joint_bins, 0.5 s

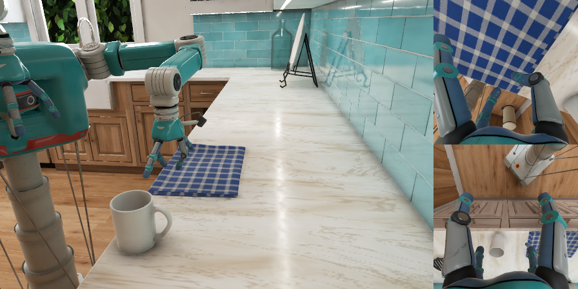R joints 106 28 -70 84 107 -97 -10, 419 1 233, 0 0 -100, 0 100 0, 126, tips 0 -73 123, 72 0 123, 0 72 123, -72 0 123. L joints 75 70 -75 105 -88 82 77, 452 311 60, 0 0 -100, 90 44 0, 28, tips 0 21 124, 96 0 108, 0 -20 123, -96 0 108. Torso joints 478. Camera 1141 -23 401, -77 53 -36, 58 81 -3

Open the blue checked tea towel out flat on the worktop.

128 128 128 128 128 128 128 255 128 128 128 128 128 128 128 128 128 128 128 128 133 112 127 121 127 132 190 57 128 128 128 128 128 128 128 128 128 128 128 128 128
